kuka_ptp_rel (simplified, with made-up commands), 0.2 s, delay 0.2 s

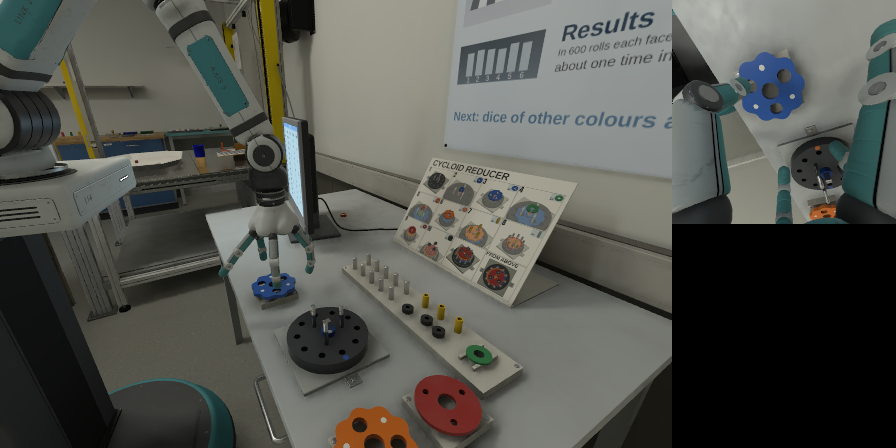R joints 9 34 121 0 25 54, 494 -69 100, 0 0 -100, 45 -89 0, 122, tips 0 -69 147, 113 -36 129, 41 56 147, -40 56 147, -112 -37 129. Torso joints 671. Base. Camera 464 -688 436, 24 90 -37, 96 -27 -3

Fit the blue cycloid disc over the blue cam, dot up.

PTP_REL {A1 -1.84, A2 1.30, A3 0.85, A4 -0.39, A5 -2.16, A6 -1.60}
GRIP(122.2)
